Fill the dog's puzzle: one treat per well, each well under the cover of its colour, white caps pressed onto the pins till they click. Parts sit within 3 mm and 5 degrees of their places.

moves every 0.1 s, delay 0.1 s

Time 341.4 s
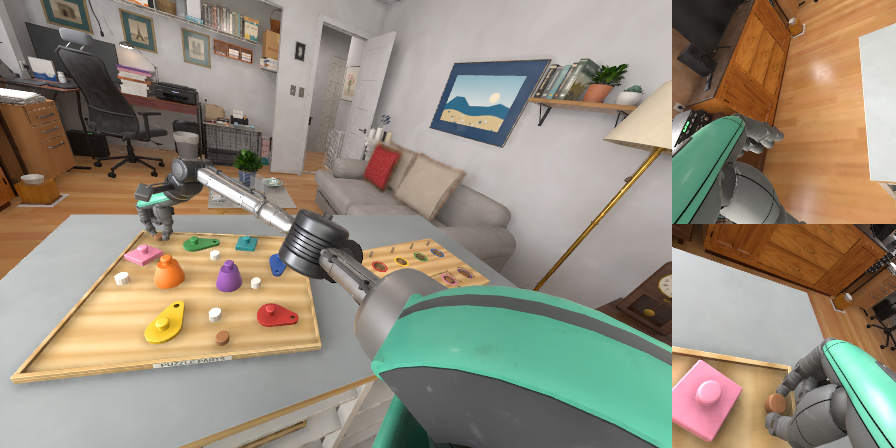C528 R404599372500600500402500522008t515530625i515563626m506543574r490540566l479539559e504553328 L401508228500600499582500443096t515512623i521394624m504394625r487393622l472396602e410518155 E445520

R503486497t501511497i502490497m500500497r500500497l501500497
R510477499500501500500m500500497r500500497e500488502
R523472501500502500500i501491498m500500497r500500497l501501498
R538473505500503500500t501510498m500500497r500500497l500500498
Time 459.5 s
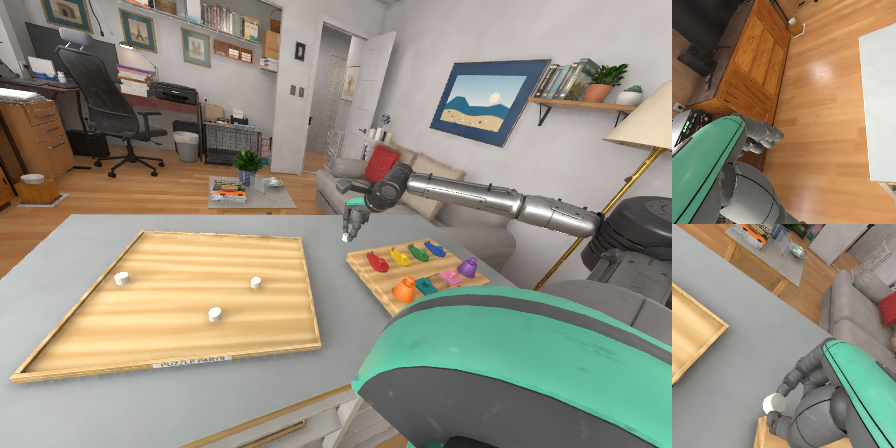C528 R527578382500600499470500595007t515531624i515562625m507545563r490542556l478541551e600517303 L401508228500600499582500443096t515512623i521394624m504394625r487393622l472396602e409518155 E445520

R546505509
R537506507
R525508504
R514506502
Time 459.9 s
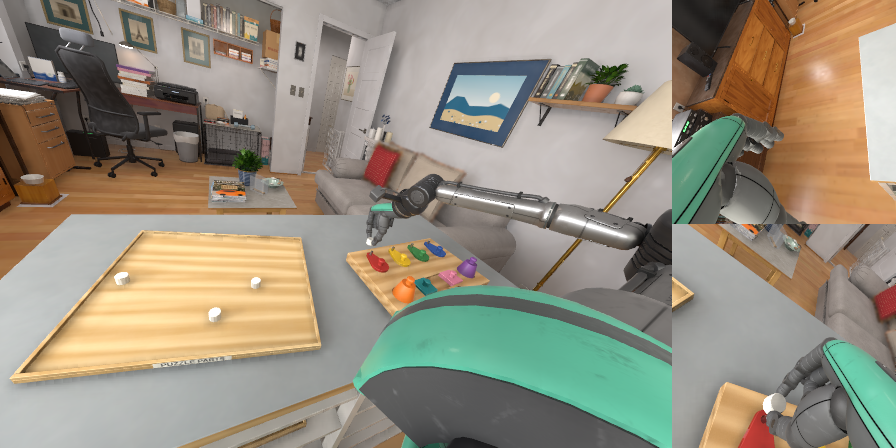C528 R542580386500600499470501595007t515531624i515562625m507545563r490542556l478541551e603515295 L401508228500600499582500443096t515512623i521394624m504394625r487393622l472396602e409518155 E445520

R506503501
R502501500501500500500
hold
hold
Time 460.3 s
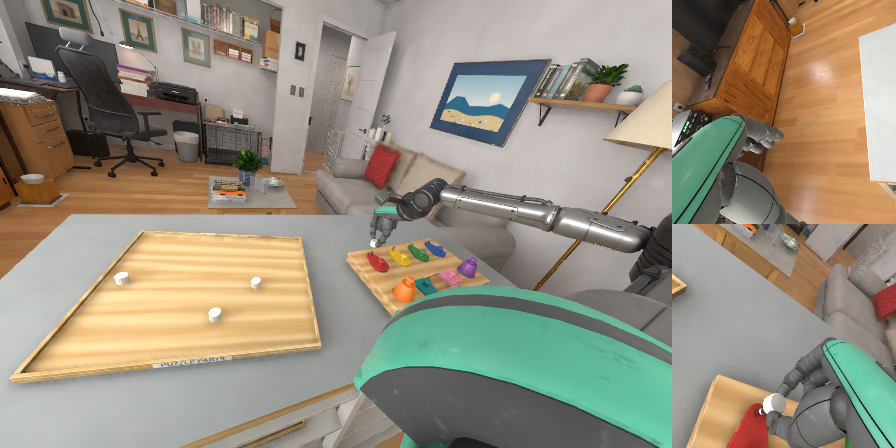C528 R546582386500600500470500595007t515531624i515562625m507545563r490542556l478541551e604516294 L401508228500600499582499443096t515512623i521394624m504394625r487393622l472396602e409518155 E445520

R501505498
R502510497
R502511497
R502508498
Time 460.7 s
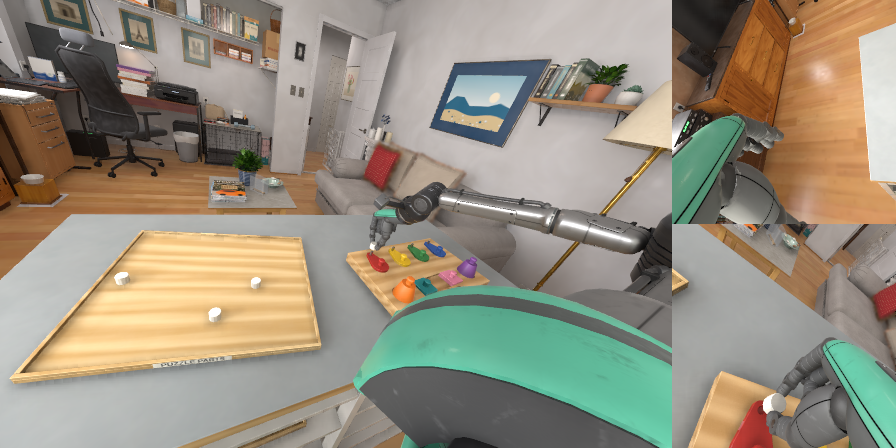C528 R546584386500600500470500595007t515531624i515562625m507545563r490542556l478541551e604516294 L401508228500600499582500443096t515512623i521394624m504394625r487393622l472396602e409518155 E445520

R501506499
R501505500
R501505500
R501505499
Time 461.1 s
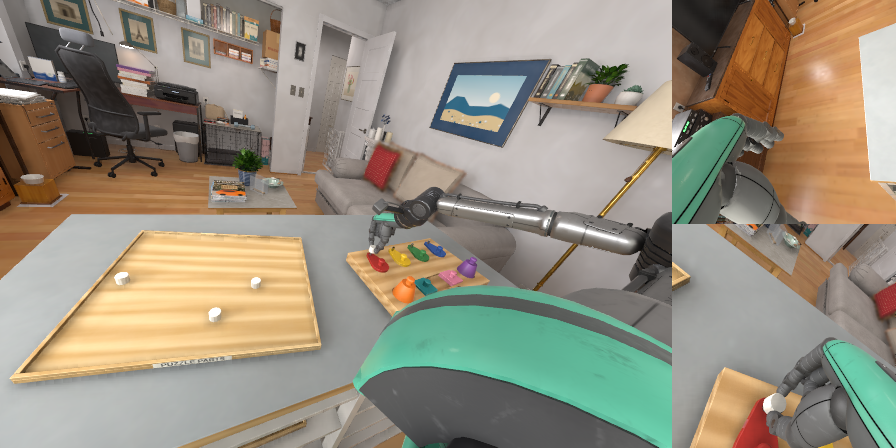C528 R546587386500600500470500595007t515531624i515562625m507545563r490542556l478541551e604516294 L401508228500600499582500443096t515512623i521394624m504394625r487393622l472396602e409518155 E445520

hold
hold
hold
R501503499t501516495i503484495m500500501r500501500
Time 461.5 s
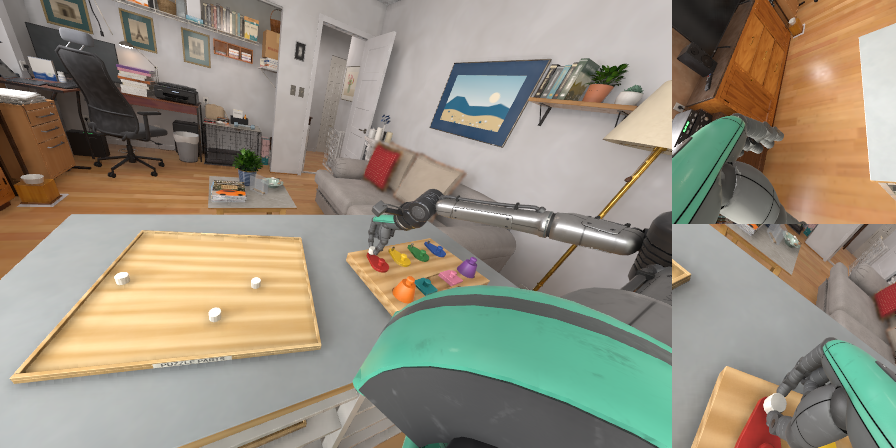C528 R546588386500600500470500596007t515531624i515562625m507545563r490542556l478541551e604516294 L401508228500600499582500443096t515512623i521394624m504394625r487393622l472396602e409518155 E445520

R501505500t503526490i505474489
R501506500t503529488i506471487
R501507499t504529487i506471486
R501508499t504530487i506471487m500500499
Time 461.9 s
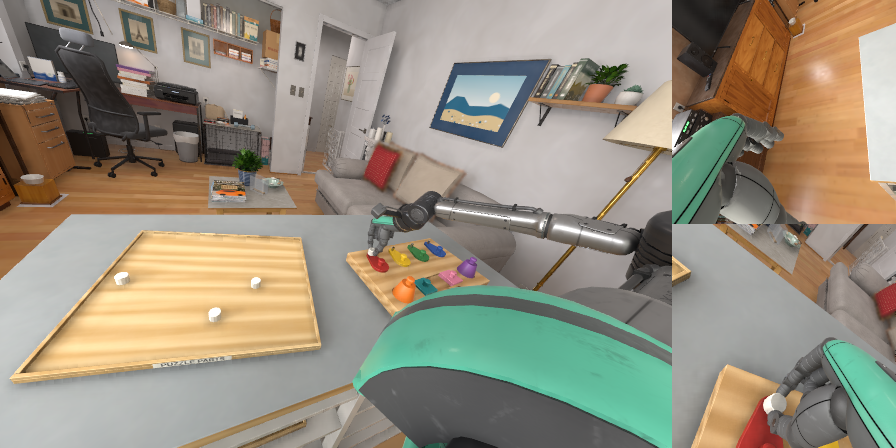C528 R546589386500600500470500596006t514532624i515561625m507545564r490543557l478541551e604516295 L401508228500600499582500443096t515512623i521394624m504394625r487393622l472396602e409518155 E445520

R501509499r500500499
R501510499
hold
R500504499
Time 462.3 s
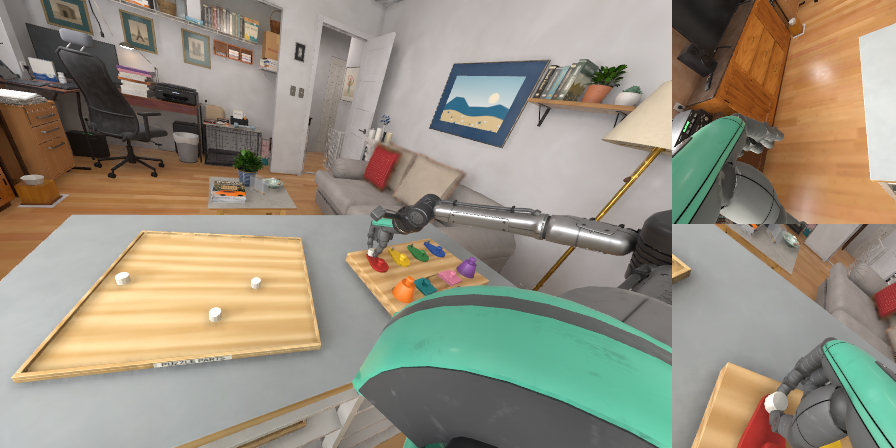C528 R546590386500600501470499596005t513533623i515562625m507545563r490543556l478541551e603516296 L401508228500600500582500443096t515512623i521394624m504394625r487393622l472396602e409518155 E445520

R500499499
R500499499
hold
hold
Rt503515495i503485495
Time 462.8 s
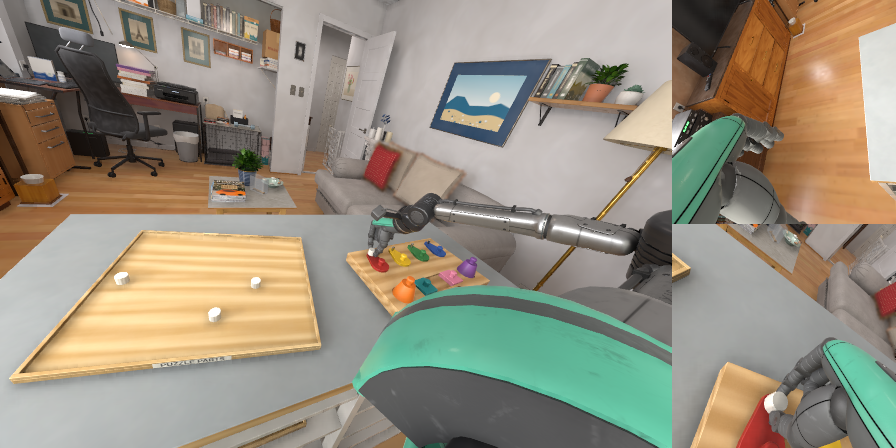C528 R547590386500600500470500596004t513533623i515561625m507545563r490543556l478541551e603516295 L401508228500600499582500443096t515512623i521394624m504394625r487393622l472396602e409518155 E445520

Rt500499500i500499500
Ri500501500
Rt500499500i500501500
R500500499t500499500i500501500
Rt501498500i500502500
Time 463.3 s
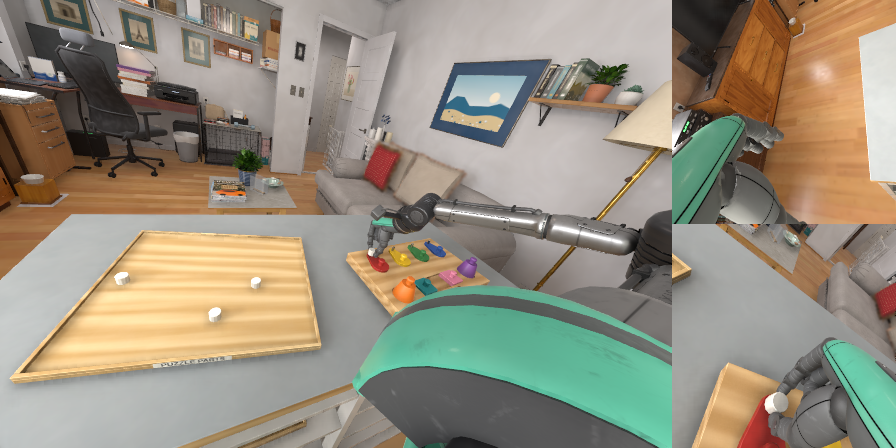C528 R546590386500600500470500596008t513531624i515563625m507545563r490543556l478541551e604516295 L401508228500600499582500443096t515512623i521394624m504394625r487393622l472396602e409518155 E445520

Rt501497499i500503499
Ri500502499
Rt500498500i500501500m500500502r500499501l500499501
Rt501498501m500499506r500497503l500499504
R502495499r500498506l500499503e499505506
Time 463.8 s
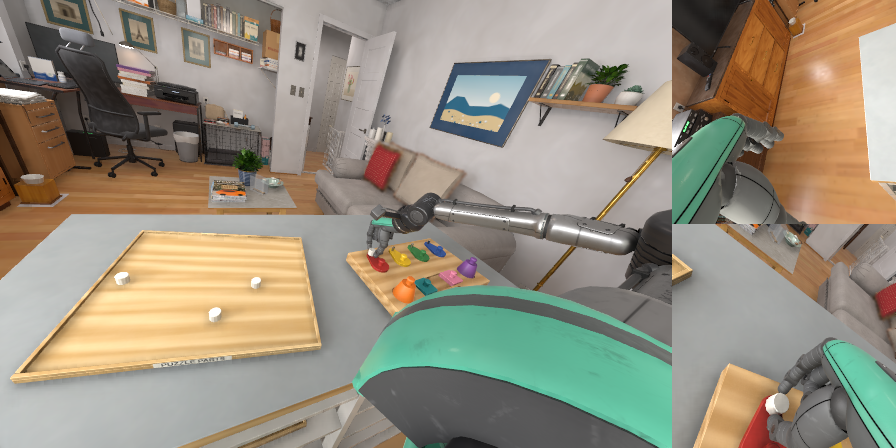C528 R546590386500600500470500595013t513528623i515566625m507545563r490542556l478541551e604516295 L401508228500600499582500443096t515512623i521394624m504394625r487393622l472396602e409518155 E445520

R502486499i500501500r500499504l501499506
R491482496500499500500m500498504r500500503
R474485489m500499504r500500502l501499504
R458491483500499500500r500500502l500500502
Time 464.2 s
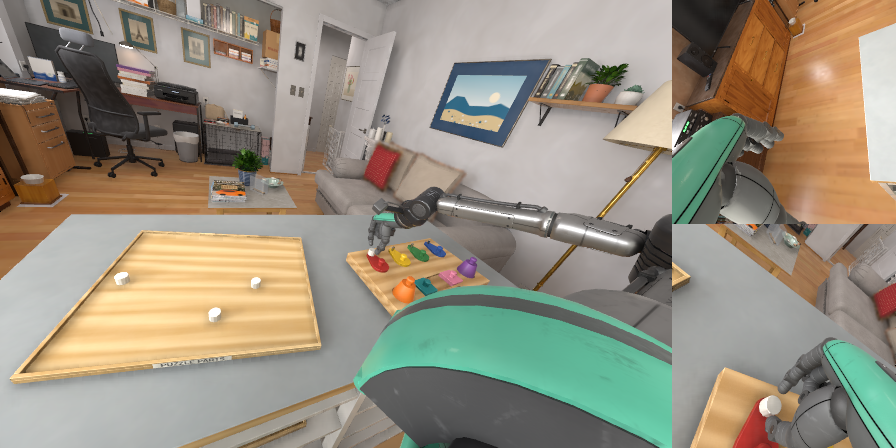C528 R545585385500600500470500595014t514526624i515567625m507543569r490540562l479539557e604516294 L401508228500600499582500443096t515512623i521394624m504394625r487393622l472396602e409518155 E445520

R450494481500498500500m500500502r500500502
R446496479m500501502r500500502l500500501
R446497479500498500500r500500502
R446498479500498500500r500500502e482520539
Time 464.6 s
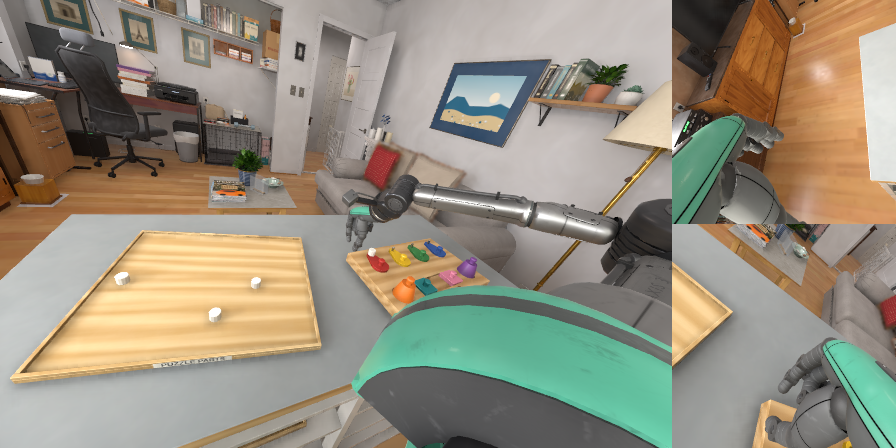C528 R525582378500600500468500595014t514526624i515568625m507542573r490540564l479539559e601516301 L401508228500600499582500443096t515512623i521394624m504394625r487393622l472396602e410518155 E445520

R446499478500497501500m499501501
R445499478
R446500479500498500500
R446501479500498500500t501500500
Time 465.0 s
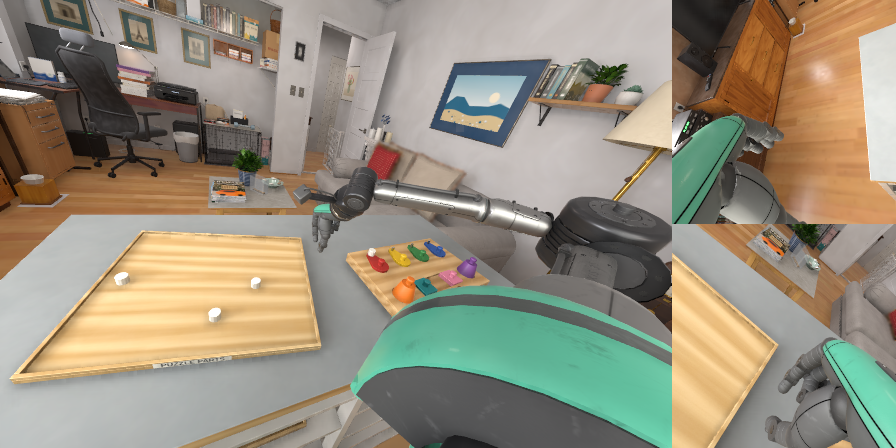C528 R505582370500600500465500594014t514526624i515568625m506543574r490540566l479539560e593524314 L401508228500600499582500443096t515512623i521394624m504394625r487393622l472396602e409518155 E445520

R446501479500497500500
R446501479
R446501478500498500500
R445502478500498500500e434543524
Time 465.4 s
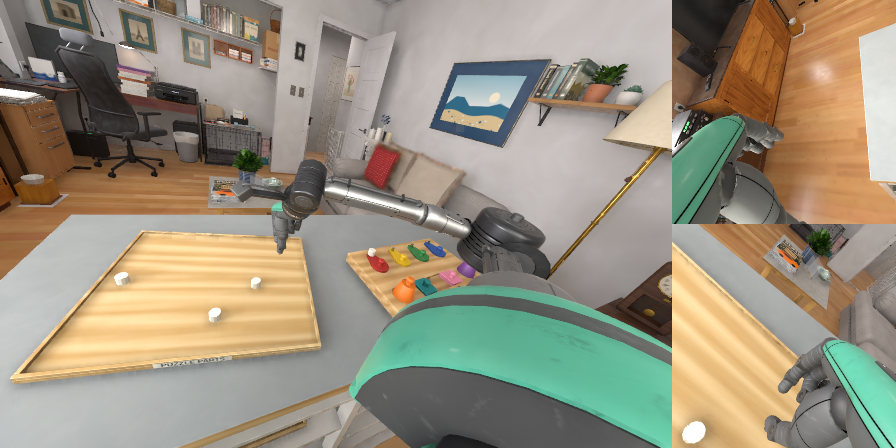C528 R479582360500600500462500593015t515526624i515568625m506544574r490540566l479539560e576539330 L401508228500600499582500443096t515512623i521394624m504394625r487393622l472396602e409518155 E445520

R445502478500497500500e433536516
R445502478500497501500e433530509
R446504477500497501500e434524503
R446504478e435516499
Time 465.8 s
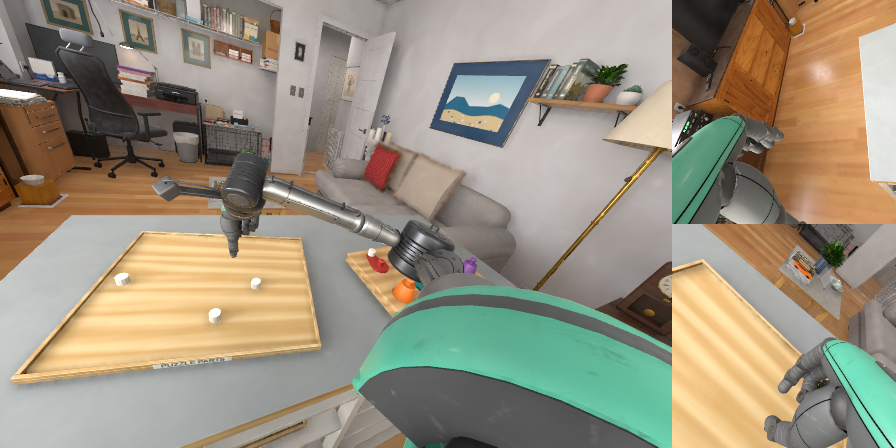C528 R455582351500600500459500591015t515526624i515568625m506544574r490540566l479539560e551554337 L401508228500600499582500443096t515512623i521394624m504394625r487393622l472396602e409518155 E445520

R446504478500498500500
R446505478500498500500
R446506478500497501500
R450508480
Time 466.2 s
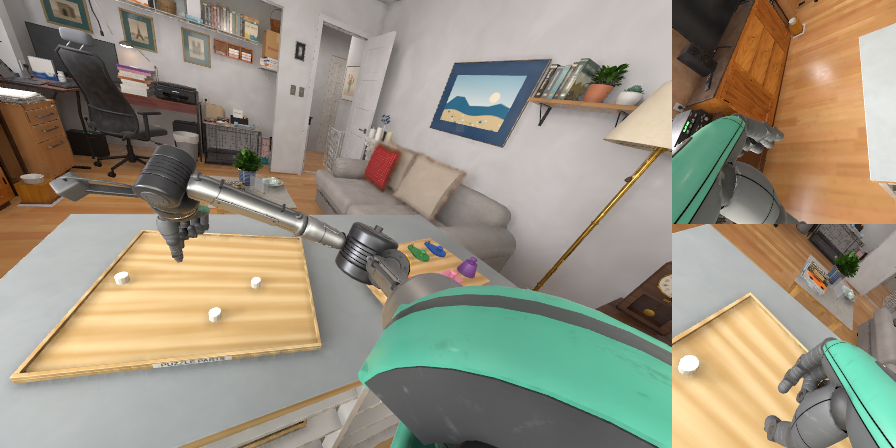C528 R436583343501600499457501590015t515526624i515568625m506544574r490540566l479539560e526559335 L402508228500600499582500443096t515512623i521394624m504394625r487393622l472396602e410518155 E445520

R456510483501498501500
R467511487
R480511492
R491509496
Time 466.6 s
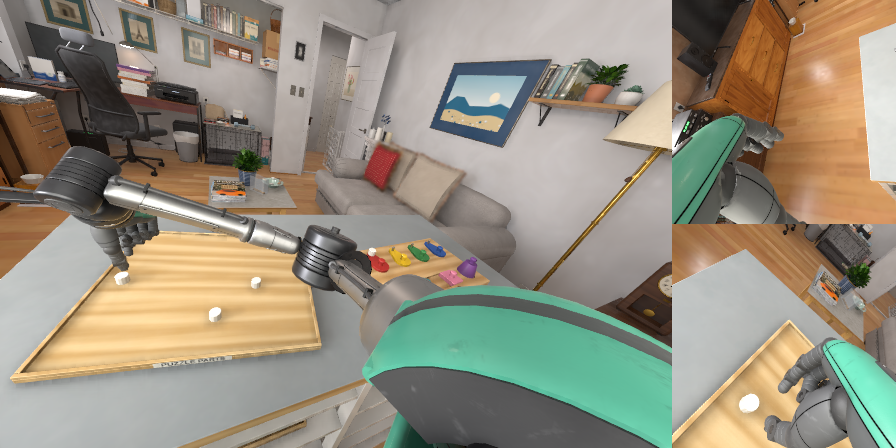C528 R414587335501600500454500589015t515526624i515568625m506544574r490540566l479539560e508560329 L402508228500600499582500443096t515512623i521394624m504394625r487393622l472396602e410518155 E445520

R498505498
hold
hold
hold
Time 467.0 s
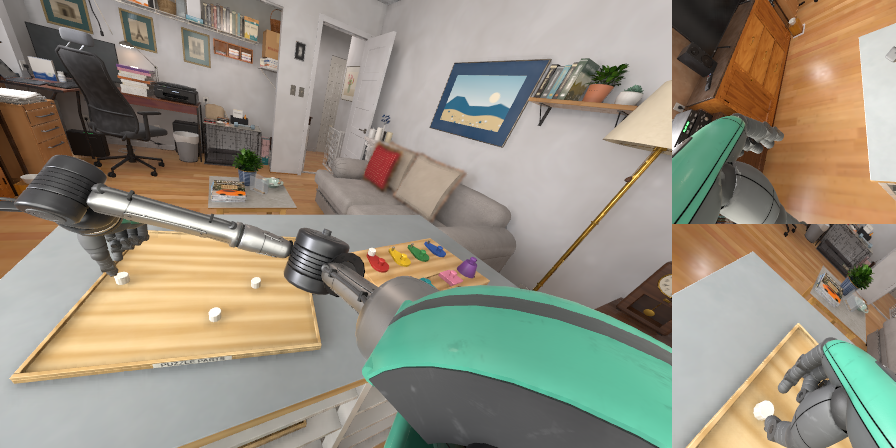C528 R411589334500600500454500589015t515526624i515568625m506544574r490540566l479539560e506561327 L402508228500600499582500443096t515512623i521394624m504394625r487393622l472396602e409518155 E445520

R502511501e499501499
R502520502
R503521502
R502515501
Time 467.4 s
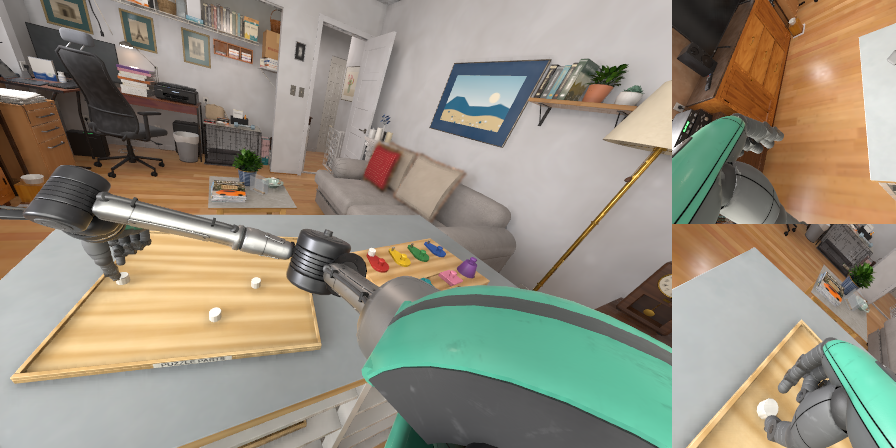C528 R411592334500600500454500589015t515526624i515568625m506544574r490540566l479539560e507562328 L401508228500600499582500443096t515512623i521394624m504394625r487393622l472396602e410518155 E445520

R501508500
hold
hold
hold
Rt500504500i500497500
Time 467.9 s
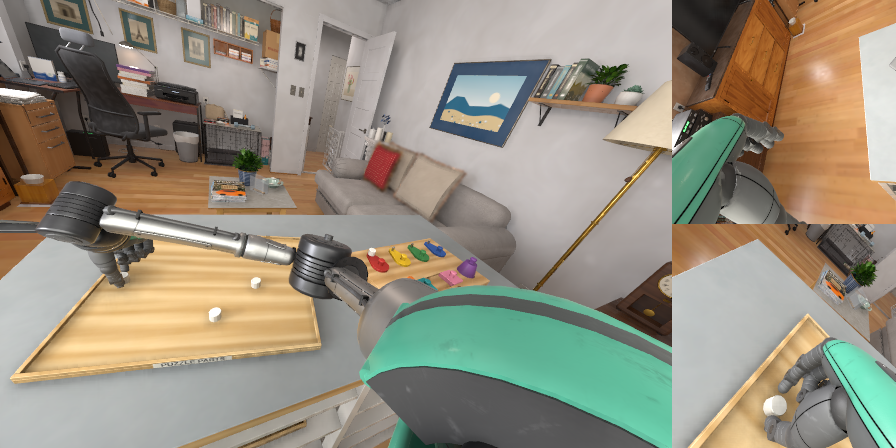C528 R411598335500600500454500589015t515526624i515568625m506544574r490540566l479539560e508563327 L401508228500600499582500443096t515512623i521394624m504394625r487393622l472396602e410518155 E445520

hold
Ri500496500
Rt500503500i500496500
Ri500496500
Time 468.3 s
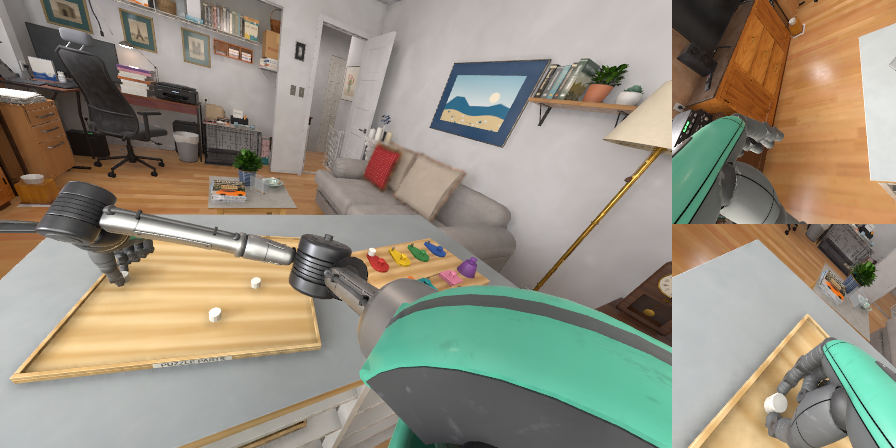C528 R411598335500600500454500589009t515530624i516565625m506544574r490540566l479539560e508563327 L402508228500600499582500443096t515512623i521394624m504394625r487393622l472396602e410518155 E445520

Rt500500501i500498500
Rt500502499i500497499r500500499l500500499
Rt501507498i501493498m500500497r500500497l500500497
Rt501509497i501492497l501500497
Rt501510498i501491498m500500497r500500497
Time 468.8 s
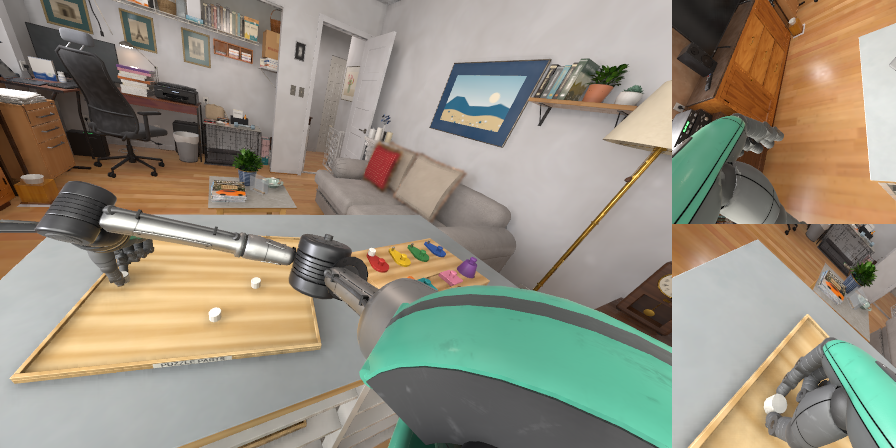C528 R411598335500600500454500589008t515530624i516563625m506544574r490540566l479539559e508563327 L401508228500600499582500443096t515512623i521394624m504394625r487393622l472396602e410518155 E445520

R502495499m500500497r500500497l501501497
R502487499i501492498m500500497
R508478502i501491497m500500497r500500497
R521474507m500500497r500500497l500500498
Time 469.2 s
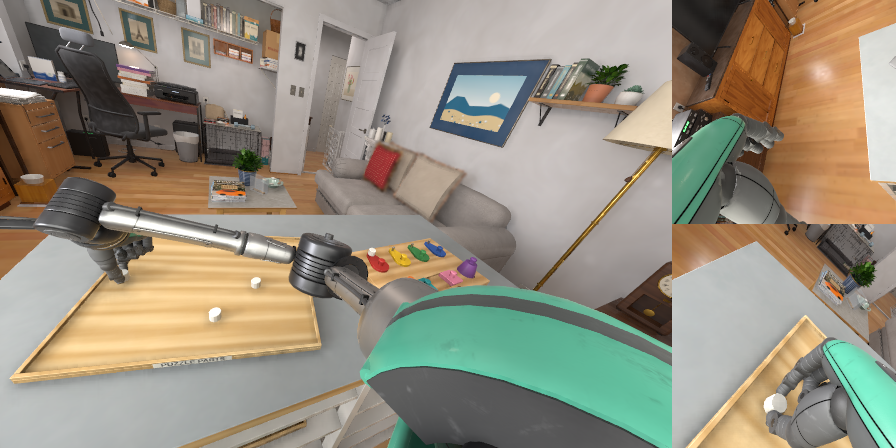C528 R411595335500600500454500589007t515531624i516562625m506544569r490540561l479540555e508563328 L402508228500600499582499443096t515512623i521394624m504394625r487393622l472396602e410518155 E445520

R536475513500501500500
R547480518m500500497r500501498l500500498
R553485520499502500500e543493515
R555489521t500509497m500500497r499501498l500501499
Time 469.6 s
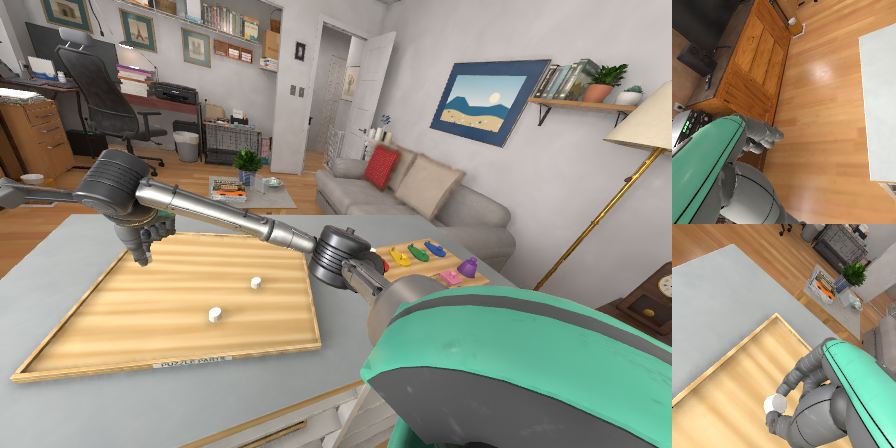C528 R424585340499600500455499589007t515531624i515562625m506544566r491540558l479540553e519560333 L401508228500600499582499443096t515512623i521394624m504394625r487393622l472396602e410518155 E445520

R556491521500502499500
R556494521500502499500
R556494522m500501499r500502499l500501499
R556495522499502499500
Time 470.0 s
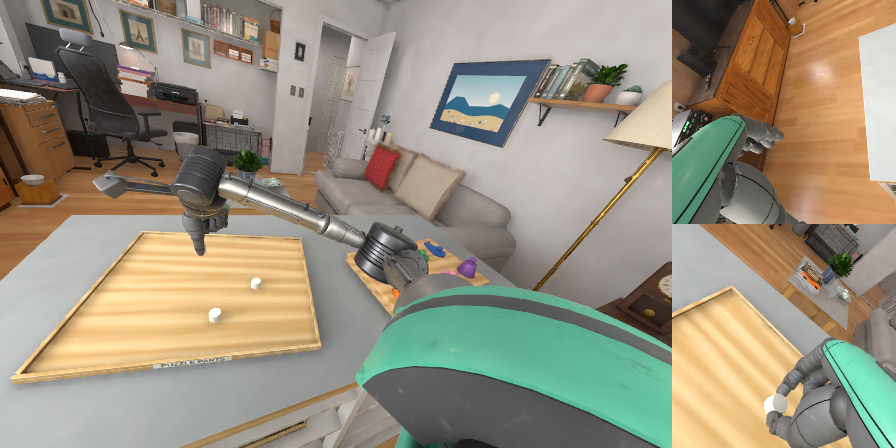C528 R446581349499600500457499590007t515531624i515562625m506544563r490541557l478541552e541557337 L401508228500600499582499443096t515512623i521394624m504394625r487393622l472396602e409518155 E445520

R556496522
R556497521500502500500
R556497521500502500500
R556496521500502500500
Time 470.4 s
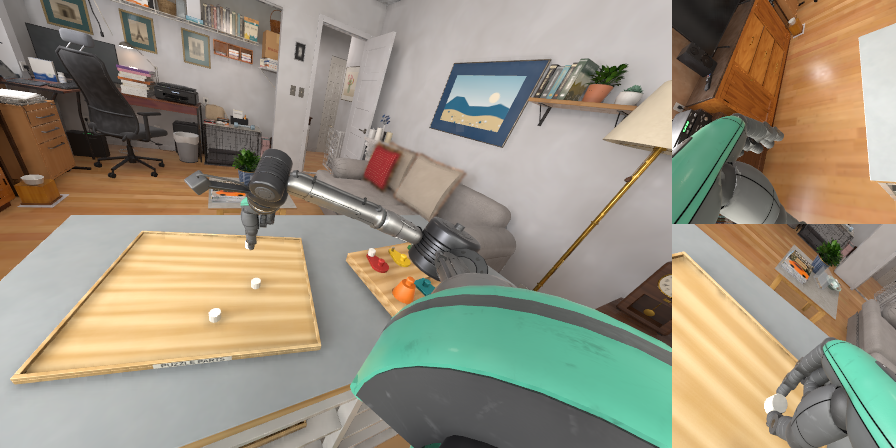C528 R469580359500600500459500591007t515531624i515562625m506545563r490543556l478542551e566547334 L401508228500600499582499443096t515512623i521394624m504394625r487393622l472396602e409518155 E445520

R556496522500502500500
R557498522500502500500e536467471
R557498521500502500500
R556498521500502500500
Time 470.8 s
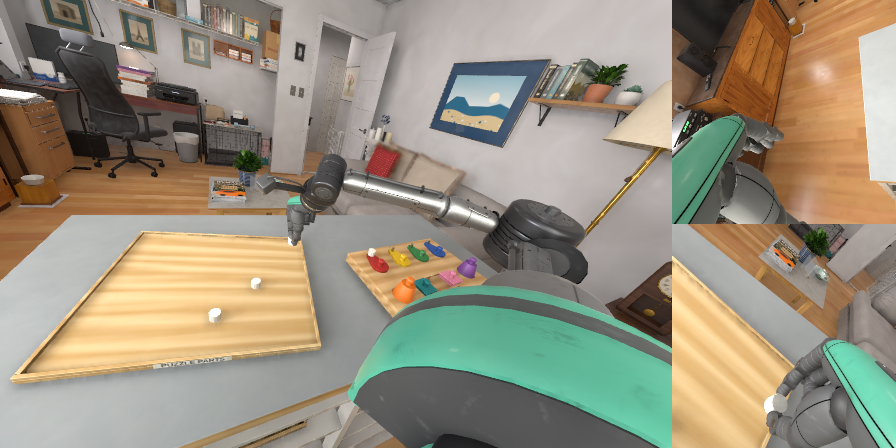C528 R489579367500600500462500592007t515531624i515562625m506545563r490543556l478542551e587529322 L401508228500600499582499443096t515512623i521394624m504394625r487393622l472396602e409518155 E445520

R556499521500502499500
R556500521500502500500
R556501521500502500500
R556501521500502500500
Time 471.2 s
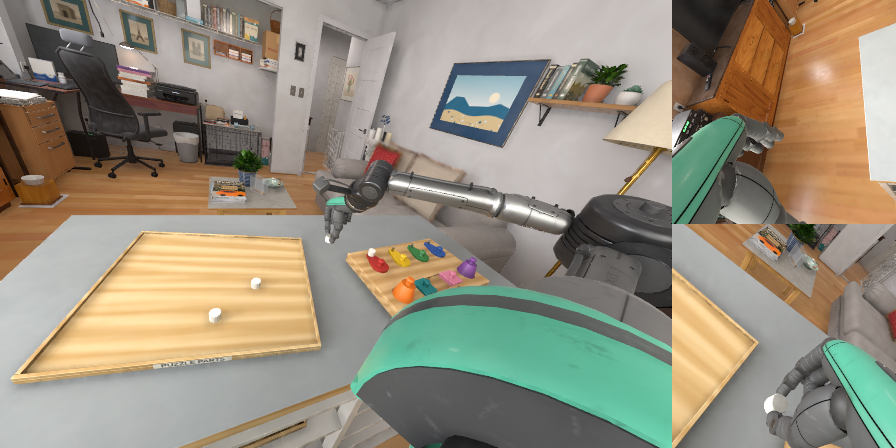C528 R515578377500600500465500593007t515531624i515562625m506545563r490543556l478542551e598519307 L401508228500600499582499443096t515512623i521394624m504394625r487393622l472396602e409518155 E445520

R556501521500502499500
R555501521500502499500
R555502521501502500500e505506494
R556503521501502500500
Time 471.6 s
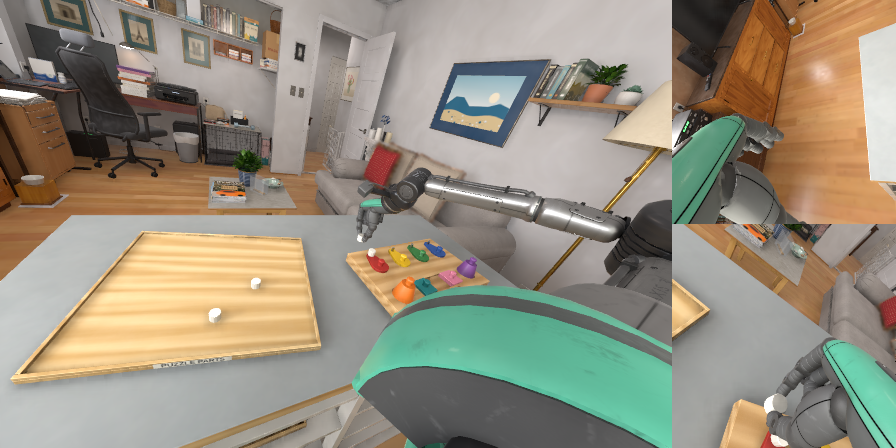C528 R537579386500600499467501594007t515531624i515562625m506545563r490543556l478542551e602516298 L401508228500600499582499443096t515512623i521394624m504394625r487393622l472396602e409518155 E445520

R553504519
R546505517500501500500
R536506513500501500500
R524507509500501499500
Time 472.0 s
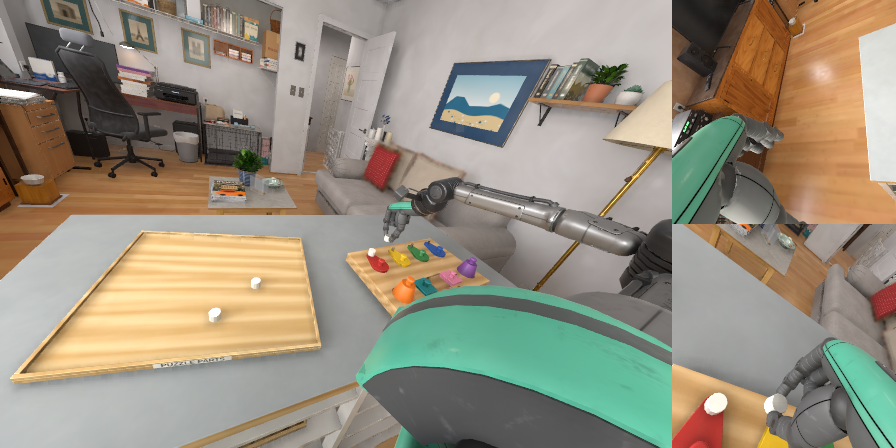C528 R559580395499600500469500595007t515531624i515562625m506545563r490543556l478542551e605519295 L401508228500600499582500443096t515512623i521394624m504394625r487393622l472396602e409518155 E445520

R513506504
R505503501
hold
hold
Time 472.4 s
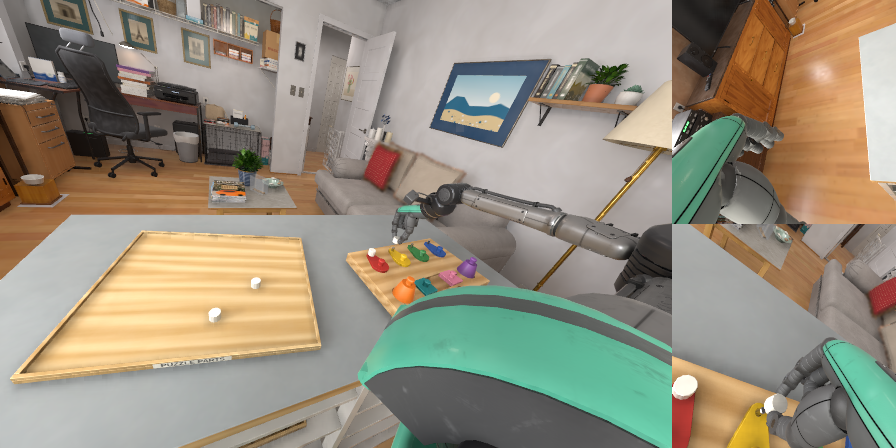C528 R565582398500600500470500595007t515531624i515562625m506545563r490543556l478542551e605521295 L401508228500600499582500443096t515512623i521394624m504394625r487393622l472396602e409518155 E445520

R501505498
R501510498
R501511498
R501508499
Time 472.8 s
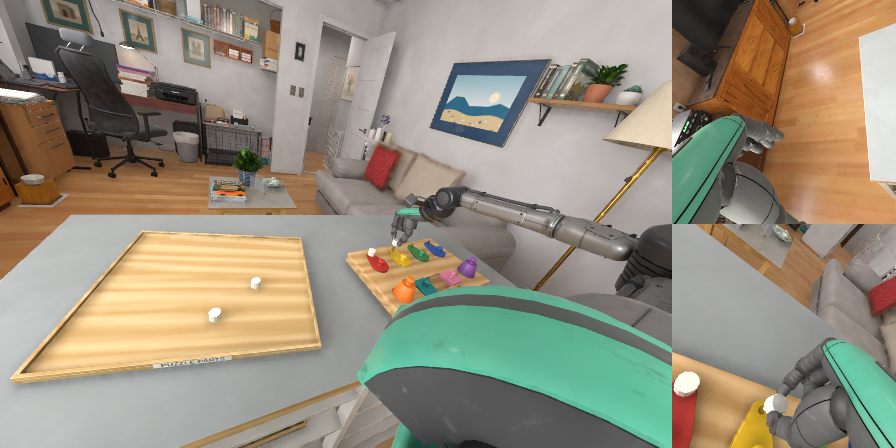C528 R565584397500600500470500595007t515531624i515562625m506545563r490543556l478542551e605521295 L401508228500600499582500443096t515512623i521394624m504394625r487393622l472396602e409518155 E445520

R501506499
R501505499
R501505500
R501505500
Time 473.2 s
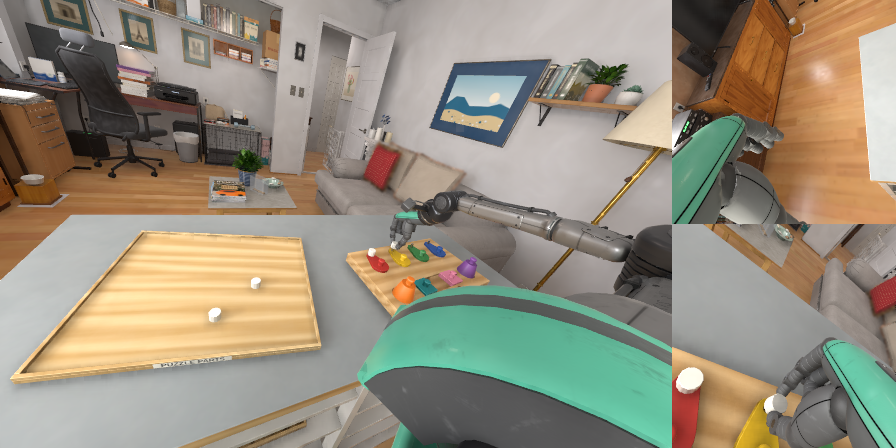C528 R565587397500600500470500595007t515531624i515562625m506545563r490543556l478542551e605521295 L401508228500600499582500443096t515512623i521394624m504394625r487393622l472396602e409518155 E445520

hold
hold
hold
R501502499t502517495i503484495m500500501r500500501l500500501
R501505499500500501500t503527489i505475489
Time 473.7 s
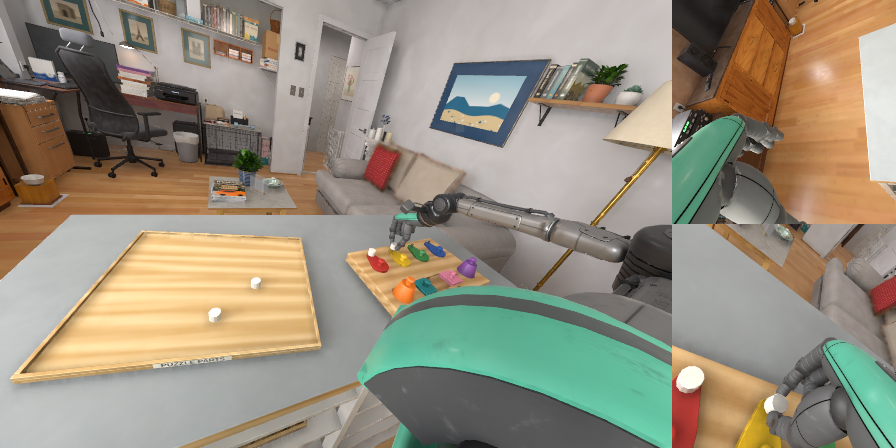C528 R565588397500600500470500595007t515531624i515562625m506545563r490543556l478542551e605521296 L401508228500600499582500443096t515512623i521394624m504394625r487393622l472396602e409518155 E445520

R501507499t504530487i506471487
R502507500t504530487i506470486r500500499l501500500
R501507500
R501509500m500500499l500500499
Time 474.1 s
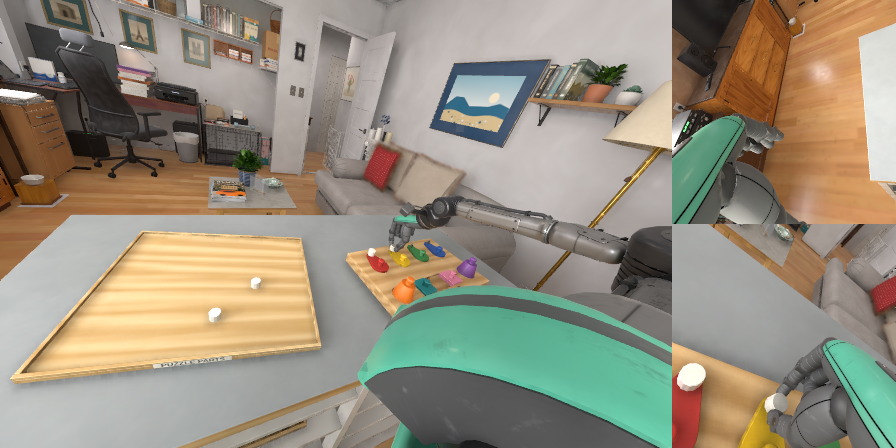C528 R565590397499600500470500595006t515533624i515562625m506545563r490543557l478542552e605522296 L401508228500600499582500443096t515512623i521394624m504394625r487393622l472396602e409518155 E445520

R501510500
hold
R501503500
R501500499
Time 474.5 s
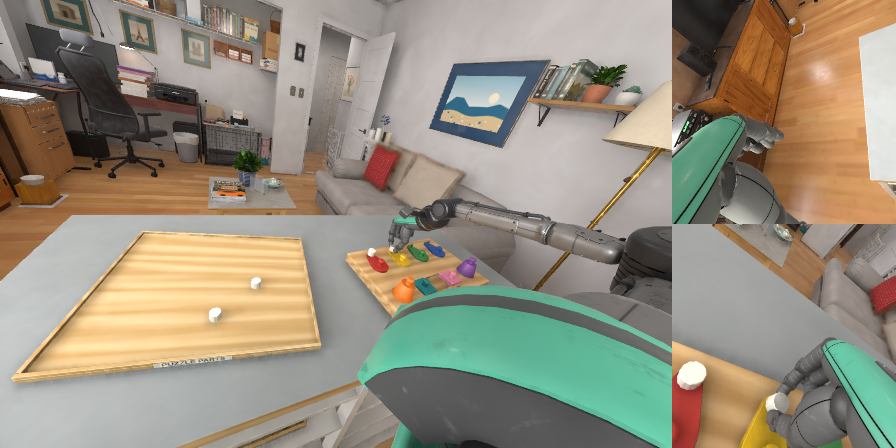C528 R565591398499600500470499595005t516533624i516561625m506545562r490542556l478542551e605522297 L401508228500600499582500443096t515512623i521394624m504394625r487393622l472396602e409518155 E445520

R500499499
hold
hold
R501500500
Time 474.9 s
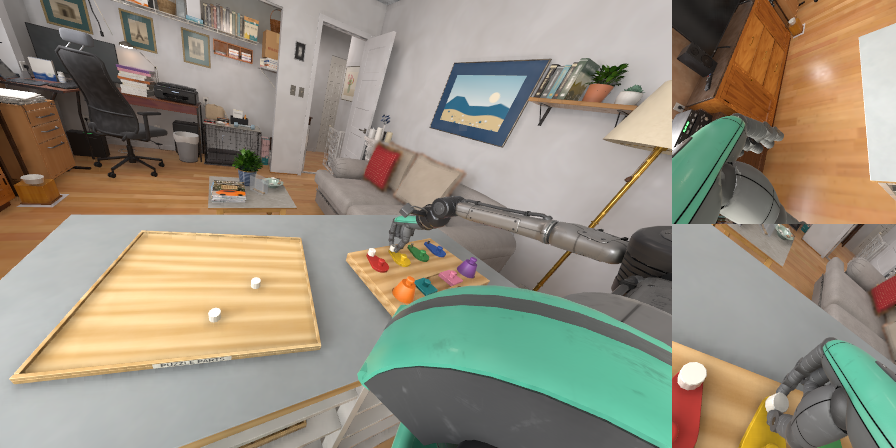C528 R565590397500600500470500595005t515533624i515561625m506545562r490542556l478542551e605521296 L401508228500600499582500443096t515512623i521394624m504394625r487393622l472396602e409518155 E445520

hold
Rt503523491i504478491
Rt501508498i501492498
Rt500499500i500501500
Rt500499500i500501500
Rt500499500i500502500
R501501499t500499500i500502500
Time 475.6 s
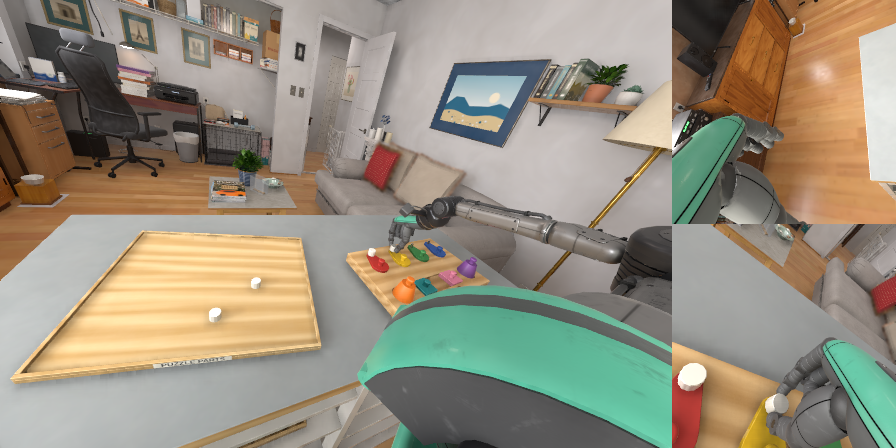C528 R565590397499600500470500595009t515530624i515563625m506545562r490542556l478542551e605522296 L401508228500600499582500443096t515512623i521394624m504394625r487393622l472396602e409518155 E445520

Rt500498500i500503500
Rt501497500
Ri500501500m500500501r500500501l500500501
Rm500499505r500500503l501498504
R501499500t500499500i500501500m500499506r500499504l500499503
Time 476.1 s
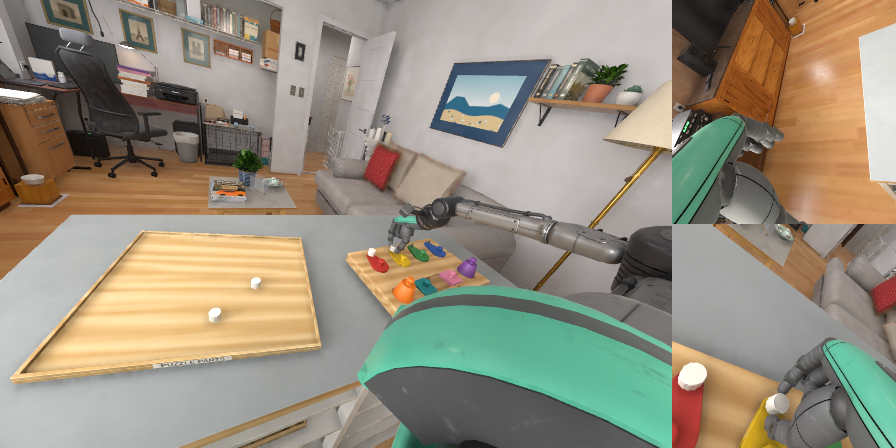C528 R565590397500600500470500595014t515527624i515566625m506545563r490542556l478542551e605521296 L401508228500600499582500443096t515512623i521394624m504394625r487393622l472396602e409518155 E445520

R501491500m500499508r500498507l501498505
R498483499r500500504l500500503
R483482495m500500505r500500504l500500503
R465486491500501500500m500500502r500500502l500500502
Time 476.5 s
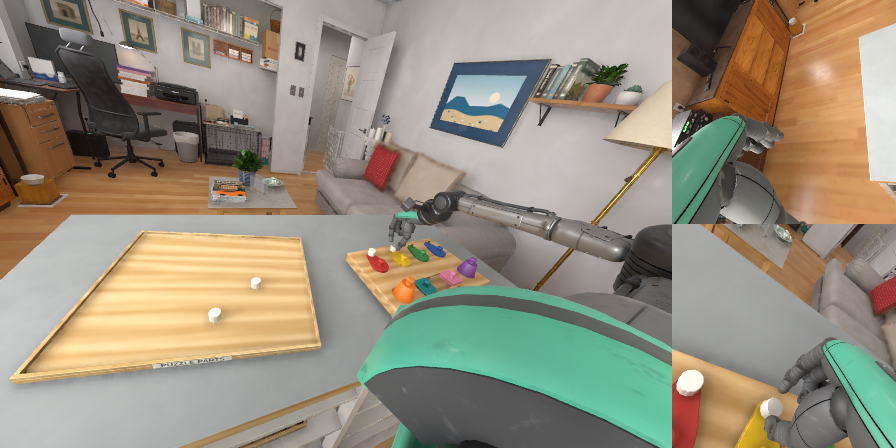C528 R564585397499600500470500595014t515526624i515568625m506543571r490541563l478540557e605521296 L401508228500600499582500443096t515512623i521394624m504394625r487393622l472396602e409518155 E445520

R452492486500502499500m500500502r500499503e490492514
R447495482500503500500e490495516
R446497479500503500500l501500501
R447498478500503500500
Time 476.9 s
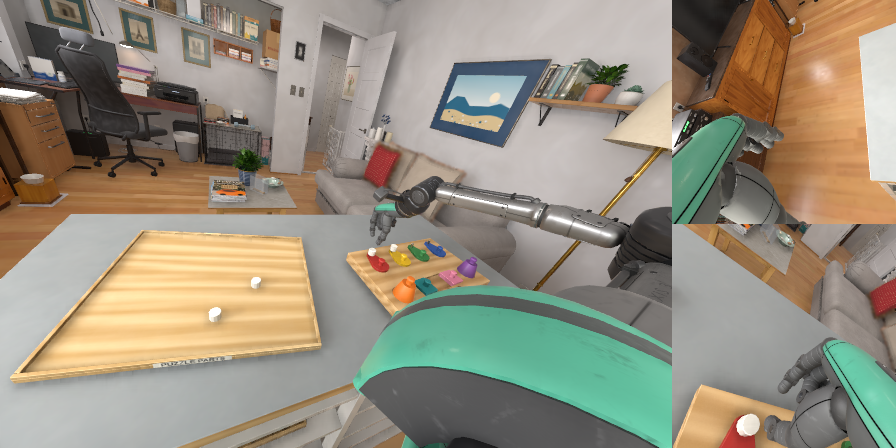C528 R544582391500600500473500596014t515526624i515568625m506543574r490540566l478540558e603517298 L401508228500600499582499443096t515512623i521394624m504394625r487393622l472396602e410518155 E445520

R448500476500503500500
R448500474500503501500l500499501
R449500473500503501500
R450501472500503501500
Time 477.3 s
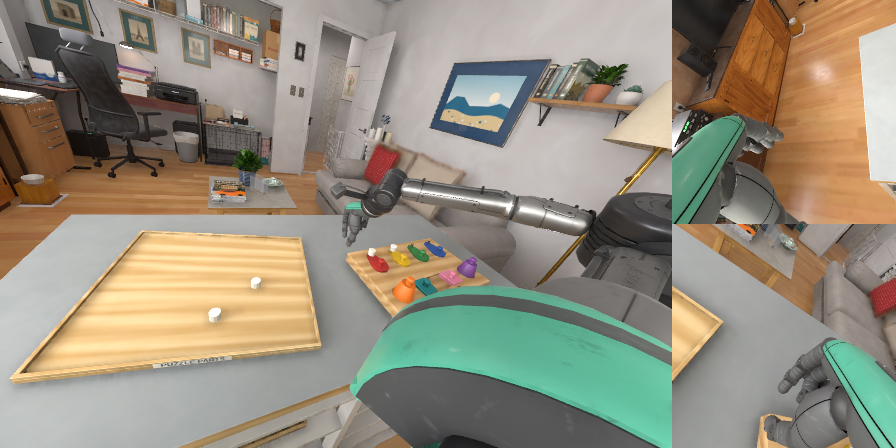C528 R524581382500600500477500597014t515526624i515568625m506543574r490540566l479540559e599517304 L401508228500600499582500443096t515512623i521394624m504394625r487393622l472396602e409518155 E445520

R451502470500503500500e478526538
R451503469500503500500
R452503468
R453506467499503500500
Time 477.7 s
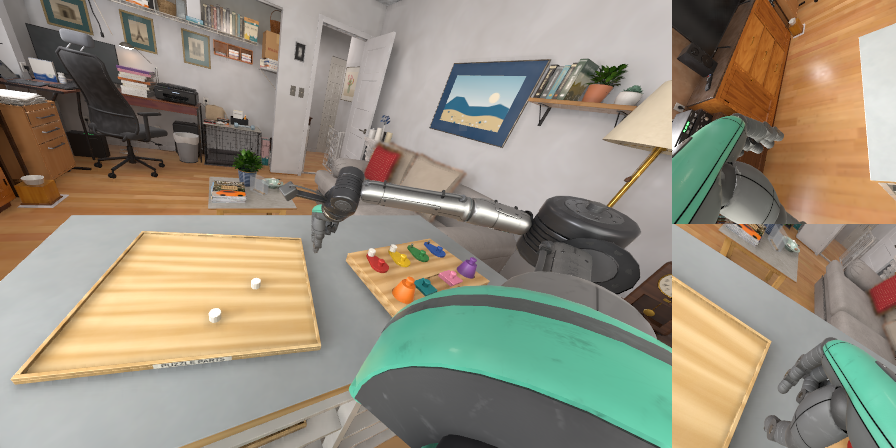C528 R500582368500600501482499598014t515526624i515568625m506543574r490540566l479539560e591524317 L401508228500600499582500443096t515512623i521394624m504394625r487393622l472396602e409518155 E445520

R454507465499503500500
R457509464500503500500
R463511467500502500500
R470512471500502500500
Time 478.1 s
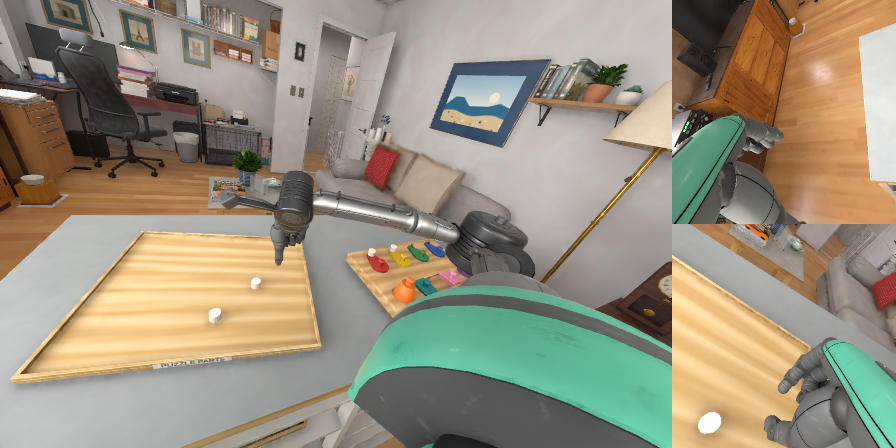C528 R482585354500600500486500599014t515526624i515568625m506543574r490540566l479539560e576540330 L401508228500600499582500443096t515512623i521394624m504394625r487393622l472396602e410518155 E445520

R481513479
R491513487
R498508495
R500503498
